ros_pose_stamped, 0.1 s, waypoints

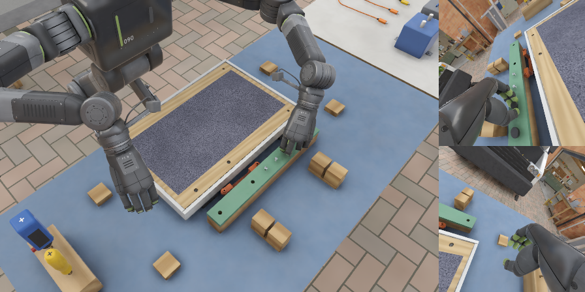R 522 -326 181, 0 0 -100, 97 -26 0, 30, tips 15 25 124, 21 69 125, 4 70 125, -13 70 121, -28 72 109. L 633 88 72, 0 0 -100, -35 94 0, 9, tips 15 -34 124, 24 -60 125, 7 -57 125, -10 -41 58, -22 -41 53. Base. Camera 925 -498 904, -42 43 -80, 71 70 0
right_pose: {position: {x: 0.5216, y: -0.3258, z: 0.1805}, orientation: {x: -0.793, y: -0.609, z: -0.003, w: 0.000}}
right_gripper: {position: 0.0298}
right_thumb: {thumb_x: 0.0147, thumb_y: 0.0246, thumb_z: 0.1241}
right_index: {index_x: 0.0208, index_y: 0.0691, index_z: 0.1254}
right_middle: {middle_x: 0.0039, middle_y: 0.0695, middle_z: 0.1255}
right_ring: {ring_x: -0.0127, ring_y: 0.0696, ring_z: 0.1215}
right_little: {little_x: -0.0276, little_y: 0.0716, little_z: 0.1093}
left_pose: {position: {x: 0.6330, y: 0.0883, z: 0.0724}, orientation: {x: 0.177, y: -0.984, z: 0.000, w: 0.001}}
left_gripper: {position: 0.0095}
left_thumb: {thumb_x: 0.0153, thumb_y: -0.0342, thumb_z: 0.1242}
left_index: {index_x: 0.0239, index_y: -0.0599, index_z: 0.1253}
left_middle: {middle_x: 0.0065, middle_y: -0.0575, middle_z: 0.1249}
left_ring: {ring_x: -0.0098, ring_y: -0.0409, ring_z: 0.0580}
left_little: {little_x: -0.0215, little_y: -0.0407, little_z: 0.0528}
base: {forward: 0.0000, left: 0.0000, turn_left: 0.000}

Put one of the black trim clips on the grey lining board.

right_pose: {position: {x: 0.5219, y: -0.3263, z: 0.1803}, orientation: {x: -0.795, y: -0.607, z: -0.002, w: 0.005}}
right_thumb: {thumb_x: 0.0148, thumb_y: 0.0249, thumb_z: 0.1241}
right_index: {index_x: 0.0208, index_y: 0.0686, index_z: 0.1254}
right_middle: {middle_x: 0.0039, middle_y: 0.0691, middle_z: 0.1255}
right_ring: {ring_x: -0.0126, ring_y: 0.0691, ring_z: 0.1214}
right_little: {little_x: -0.0277, little_y: 0.0712, little_z: 0.1093}
left_pose: {position: {x: 0.6187, y: 0.0743, z: 0.1024}, orientation: {x: 0.177, y: -0.984, z: 0.005, w: 0.000}}
left_gripper: {position: 0.0000}
left_thumb: {thumb_x: 0.0169, thumb_y: -0.0506, thumb_z: 0.1186}
left_index: {index_x: 0.0225, index_y: -0.0523, index_z: 0.1229}
left_middle: {middle_x: 0.0060, middle_y: -0.0507, middle_z: 0.1218}
left_ring: {ring_x: -0.0098, ring_y: -0.0413, ring_z: 0.0570}
left_little: {little_x: -0.0216, little_y: -0.0419, little_z: 0.0505}
base: {forward: 0.0000, left: 0.0001, turn_left: 0.000}
